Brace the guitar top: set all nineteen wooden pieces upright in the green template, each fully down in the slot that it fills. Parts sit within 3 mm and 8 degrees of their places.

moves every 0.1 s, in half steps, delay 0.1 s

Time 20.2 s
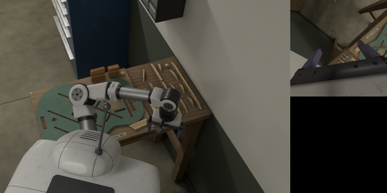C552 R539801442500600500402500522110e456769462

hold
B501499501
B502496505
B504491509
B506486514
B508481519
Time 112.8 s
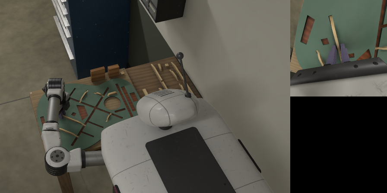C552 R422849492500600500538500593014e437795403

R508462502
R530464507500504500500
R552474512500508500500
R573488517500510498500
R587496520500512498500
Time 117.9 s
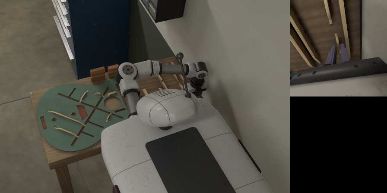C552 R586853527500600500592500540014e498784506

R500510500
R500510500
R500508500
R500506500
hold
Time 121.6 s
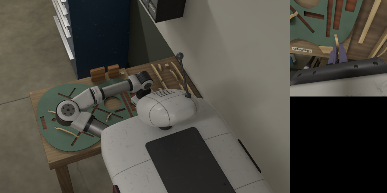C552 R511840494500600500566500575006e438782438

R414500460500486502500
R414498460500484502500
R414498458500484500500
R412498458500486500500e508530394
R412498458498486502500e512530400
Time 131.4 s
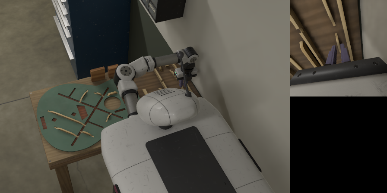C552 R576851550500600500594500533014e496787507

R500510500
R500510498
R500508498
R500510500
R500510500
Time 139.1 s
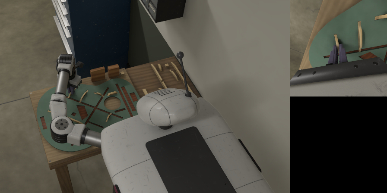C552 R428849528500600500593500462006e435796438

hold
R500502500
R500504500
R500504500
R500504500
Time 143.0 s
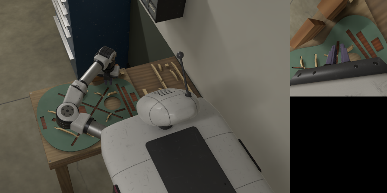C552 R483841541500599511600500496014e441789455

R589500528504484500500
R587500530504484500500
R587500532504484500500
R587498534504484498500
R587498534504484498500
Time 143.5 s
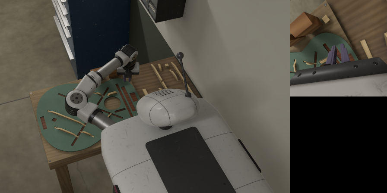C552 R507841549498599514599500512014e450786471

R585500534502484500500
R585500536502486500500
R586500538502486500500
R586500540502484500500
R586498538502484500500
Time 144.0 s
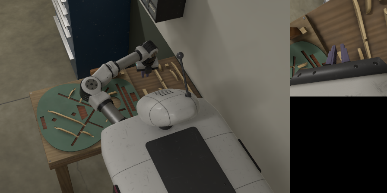C552 R530841559496599515596500526014e466784488

R586498538502486500500
R584500538502486500500
R584500538502484500500
R587500536502484500500
R583502536502486500500
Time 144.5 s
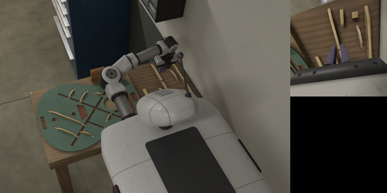C552 R554840569493599515592500540014e487783502

R569512531502488500500
R553524522502490500500
R531532513502494500500
R514534505
R502528502
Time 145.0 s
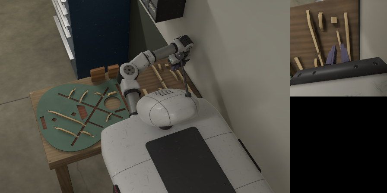C552 R566847574491598515588500547014e500787508

R500518500
R500508500
hold
hold
hold
R498504500
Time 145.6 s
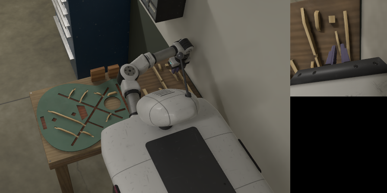C552 R566849574492598516588500547014e500788508

R498510500
R500512500
R502512500
R500512500
R500512500
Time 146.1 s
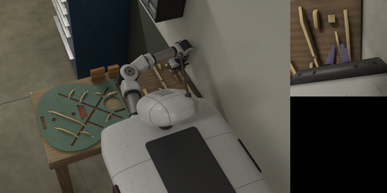C552 R566852574492598516588500547014e500789508

R500512500
R500512500
R498510500
R498510500
R500506500
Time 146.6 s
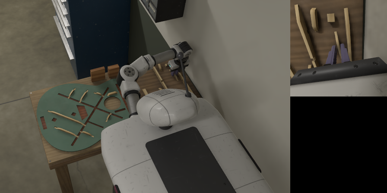C552 R565855574492598516588500547014e499791508

hold
R500498500500498500486
R500500500
R500500500500500500500
hold
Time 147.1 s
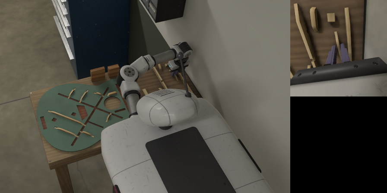C552 R566855574492598516588500547007e499791508

hold
hold
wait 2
R500494500
R500484500
R500472500
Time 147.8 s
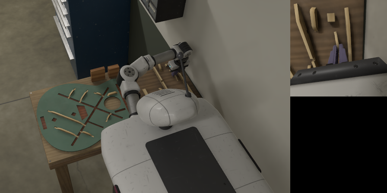C552 R566854574492598516588500547006e499790508

R500462498e500490498
R496452496
R486446489500498500500
R465456468500494500500
R446474450498490500500
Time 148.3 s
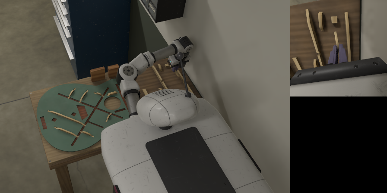C552 R564843572492598516588500548006e495785506

R436490441498486500500
R435500439498486500500
R433502439500486500500
R433502439500486500500
R433502437498486500500
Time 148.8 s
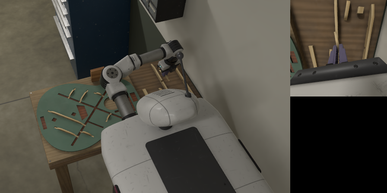C552 R546841557490598515581499558006e475781494

R431502437498486500500
R431502437498486500500
R431500437498486500500e438498441
R433500439498486502500
R433502439498488502500
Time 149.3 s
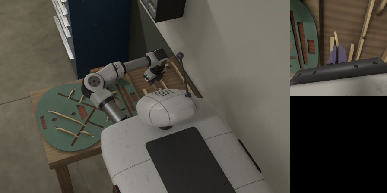C552 R526841538488598513572500569006e458779479

R435500437500488500500
R433498439500486500500
R433500439498486500500
R433500439498486500500
R433498437500486500500
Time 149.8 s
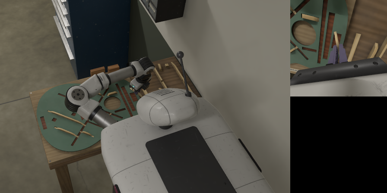C552 R509841524487598511564500577006e445778457

R431498435500486500500e466508406
R431500437498488500500e472512405
R433502439498488500500e478510403
R433500439500486500500e484510401
R433500437500486500500
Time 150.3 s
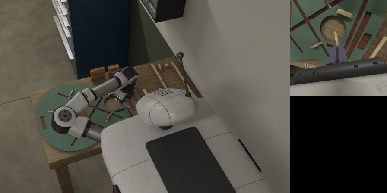C552 R488840505486598510553499585006e438780431

R433502437498486500500
R433502437498486502500
R433500439500488502500
R434500441500488500500
R442504447498488500500
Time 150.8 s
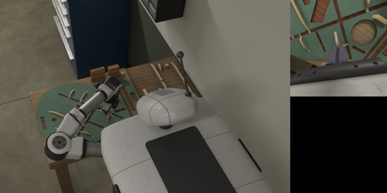C552 R472841491484598508544500590006e438784403

R454508456498490500500
R469520471500494500500
R483528483
R492526494500498502500
R498518500
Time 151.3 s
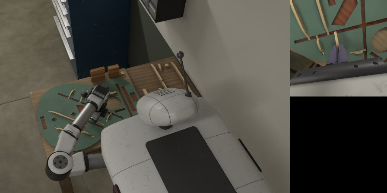C552 R462846482484598507538500593006e441787393

R500512502
R500506500
R500504500
R500504500
R500504500
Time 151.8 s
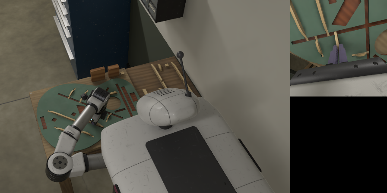C552 R462848482483598507537500593006e440788393

R500504500
hold
R500502500
Re498508500
hold
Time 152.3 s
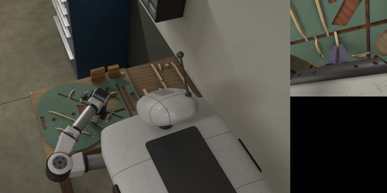C552 R462848482483598507537500593006e440789393

hold
hold
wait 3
R500502500
R500504500
R500504500
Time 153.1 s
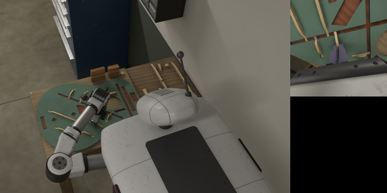C552 R462849482483598507537500593006e440790393

R500504500
hold
R500504500
R500504500
R502504500
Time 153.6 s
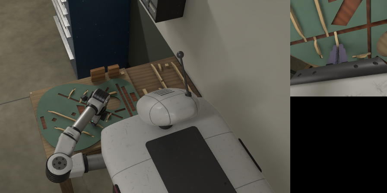C552 R462850482483598507537500593006e440790393

hold
R500504500
R500500500
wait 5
R500500500500500500514
R500500500500500500511
hold
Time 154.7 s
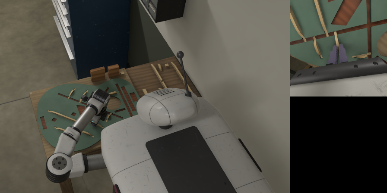C552 R462850482483598507537500593011e440790393

hold
hold
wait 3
R500492500
R500482500
R500470502e504494500
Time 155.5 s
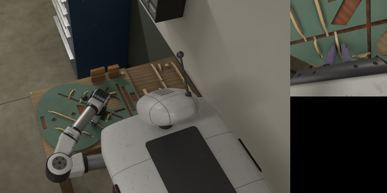C552 R462848482483598507537500593017e440789393

R506464504500502498500
R521464517498506498500
R539470532498510498500
R558486545498514498500
R568498553498518496500
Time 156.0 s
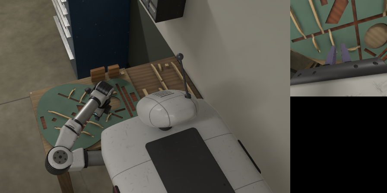C552 R470840488485599507544500590017e439785403

R574502555498518496500
R574500555498518496500
R574500555498518496500
R574502555498518496500
R574500555498520496500e508500600
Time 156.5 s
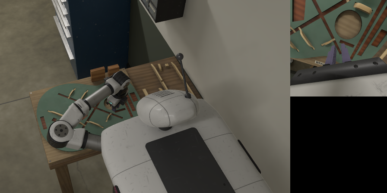C552 R491841503490599506558501581017e438781430

R574500555498520496500
R574502555498518496500
R574500555498518496500
R574500555498518496500
R574500555498518498500
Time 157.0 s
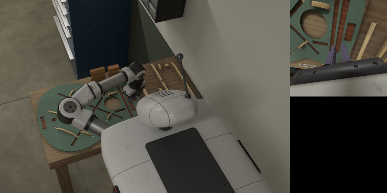C552 R513841519494600505573501568017e444781456

R574498555498520498500
R574498555498520496500
R572500555498518496500e547512580
R572500555498518498500e551514576
R572500555498518498500
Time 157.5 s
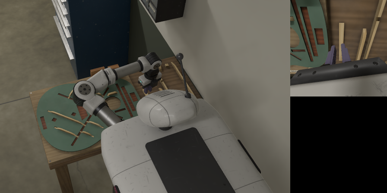C552 R533841533497600503584501554017e457782479

R572498555498518498500
R572498555498518498500
R570502553498518498500
R558516545498516498500
R543528532498512498500
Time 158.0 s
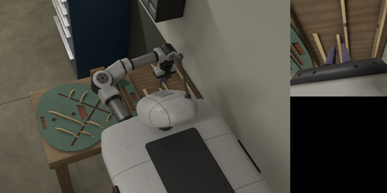C552 R551843546499600500591501540017e474784495

R523536519
R510536508
R502528502
R500516500
R498508500
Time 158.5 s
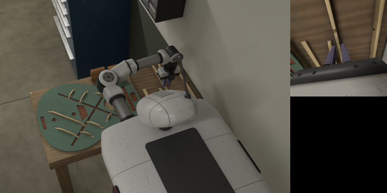C552 R553849548500600500592500539017e477789498

hold
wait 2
R500502500
R500506500
R500510500500502500500
R500510500
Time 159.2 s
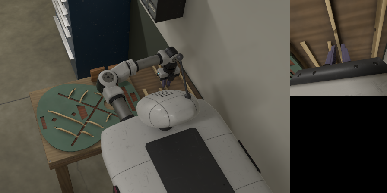C552 R553851548500600500592500539017e477789498

R500510500
R500510500
R500510500
R500510500
R500510500
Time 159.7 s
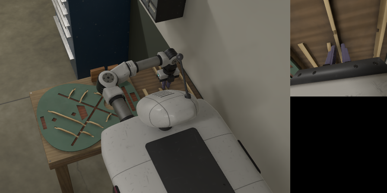C552 R553854548500600500592500538017e477791498

R500510500
R500508500
hold
hold
R500500500500500500483
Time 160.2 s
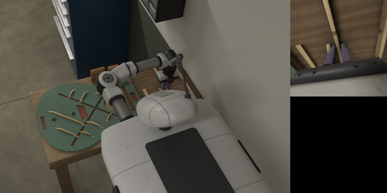C552 R553855548500600500592500538017e477791498

hold
hold
hold
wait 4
R500492500
R500484500
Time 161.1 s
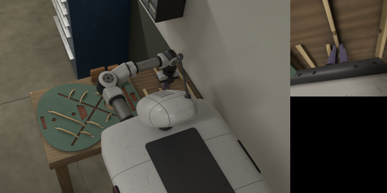C552 R553855548500600500592500538008e477791498

R500472500
R500462498
R496450496
R486444491500504500500
R465454476500512500500
